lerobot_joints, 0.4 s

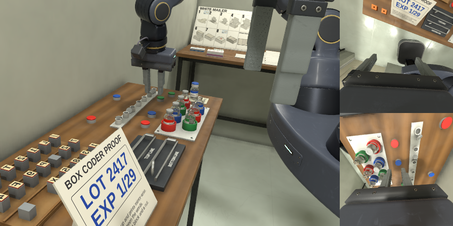R joints -1 44 10 96 -45 60 -36, 479 -192 93, -6 -20 -98, 97 -24 -1, 27. L joints -19 -5 -19 113 -23 74 7, 329 292 282, 0 0 -100, 0 -100 0, 110. Torso joints 530. Camera 425 597 353, 0 -92 -38, -100 -4 9
{"right_j1.pos": -0.7, "right_j2.pos": 43.5, "right_j3.pos": 10.5, "right_j4.pos": 96.3, "right_j5.pos": -45.4, "right_j6.pos": 59.7, "right_j7.pos": -36.1, "right_grip.pos": 25, "left_j1.pos": -19.1, "left_j2.pos": -5.4, "left_j3.pos": -19.2, "left_j4.pos": 112.7, "left_j5.pos": -22.9, "left_j6.pos": 73.7, "left_j7.pos": 6.8, "left_grip.pos": 100, "t1.pos": 530.0}

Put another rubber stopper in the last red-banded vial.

{"right_j1.pos": -6.4, "right_j2.pos": 56.7, "right_j3.pos": 5.6, "right_j4.pos": 76.2, "right_j5.pos": -48.9, "right_j6.pos": 73.1, "right_j7.pos": -38.1, "right_grip.pos": 25, "left_j1.pos": -19.1, "left_j2.pos": -5.5, "left_j3.pos": -19.2, "left_j4.pos": 112.8, "left_j5.pos": -22.9, "left_j6.pos": 73.8, "left_j7.pos": 6.8, "left_grip.pos": 100, "t1.pos": 530.0}
